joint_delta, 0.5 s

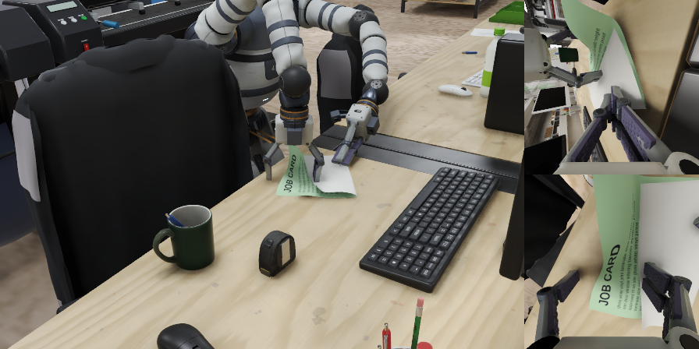R joints 145 7 -23 99 17 -37 21, 384 -376 11, -3 -2 -100, 83 56 -4, 100. L joints 102 -8 55 59 19 -22 -10, 446 -248 19, 5 -89 -45, -4 45 -89, 0. Torso joints 428. Camera 982 -1301 594, -53 71 -46, 81 58 -4

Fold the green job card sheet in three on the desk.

R490495498492499493506499 L487494496477497490497500
